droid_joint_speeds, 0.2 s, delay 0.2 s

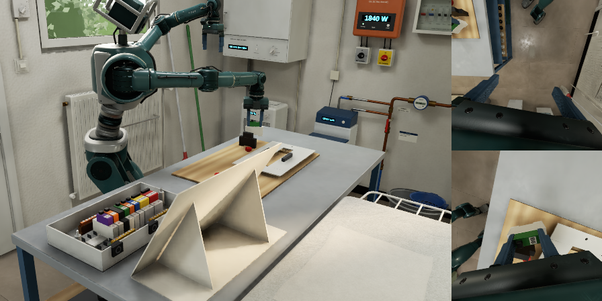R joints 89 -4 -96 36 -86 86 -41, 600 -13 98, 0 0 -100, 99 -16 0, 44. L joints 139 51 -114 81 -63 110 -117, 447 343 392, 0 0 -100, -57 82 0, 110. Torso joints 422. Base. Camera 155 -1805 624, 16 93 -34, 99 -16 4

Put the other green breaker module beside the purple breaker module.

[0.15, 0.60, 0.04, 0.99, 0.04, 0.07, 0.48, 0.71, 0.00, 0.00, 0.00, 0.00, 0.00, 0.00, 0.00, 0.00, 0.000, 0.000, 0.000, 0.00]
